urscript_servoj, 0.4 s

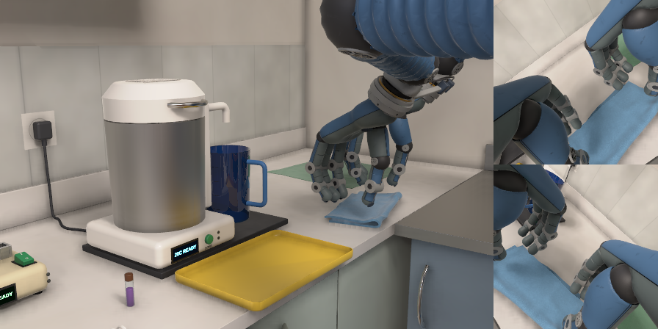R joints 131 13 -25 95 83 -37 -118, 712 -498 62, 0 0 -100, 92 39 0, 46, tips 27 39 198, 37 111 200, 7 111 200, -22 111 194. L joints 93 -18 78 64 -119 -73 86, 683 -323 63, 0 0 -100, -100 9 0, 46, tips 27 -39 198, 37 -111 200, 7 -111 200, -22 -112 194. Torso joints 307. Camera 145 712 371, 61 -76 -21, -78 -63 -1
servoj([2.2835, 0.2222, -0.4364, 1.6639, 1.4526, -0.6410, -2.0561]) # right
rq_move(178) # right
set_thumb([0.027, 0.039, 0.198]) # right
set_index([0.037, 0.111, 0.200]) # right
set_middle([0.007, 0.111, 0.200]) # right
set_ring([-0.022, 0.111, 0.194]) # right
servoj([1.6293, -0.3148, 1.3548, 1.1166, -2.0831, -1.2681, 1.4925]) # left
rq_move(178) # left
set_thumb([0.027, -0.039, 0.198]) # left
set_index([0.037, -0.111, 0.200]) # left
set_middle([0.007, -0.111, 0.200]) # left
set_ring([-0.022, -0.112, 0.194]) # left
set_torso([0.307])

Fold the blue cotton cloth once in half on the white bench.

servoj([2.2548, 0.2524, -0.4052, 1.6670, 1.4934, -0.6074, -2.1154]) # right
rq_move(177) # right
set_thumb([0.026, 0.038, 0.198]) # right
set_index([0.037, 0.111, 0.199]) # right
servoj([1.6035, -0.3205, 1.3201, 1.1079, -2.0952, -1.2358, 1.5051]) # left
set_thumb([0.027, -0.038, 0.198]) # left
